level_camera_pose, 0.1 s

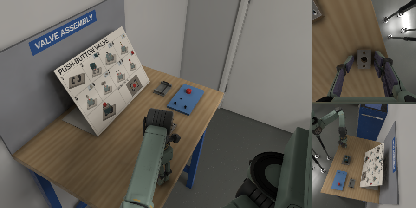R 24 748 486, 0 100 0, 61 0 -79, 56. Base. Camera 1628, 2 67 74, 100 -3 0
R506687371500600500561500421056 B500500500

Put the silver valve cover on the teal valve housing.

R506687371500600500561500421016
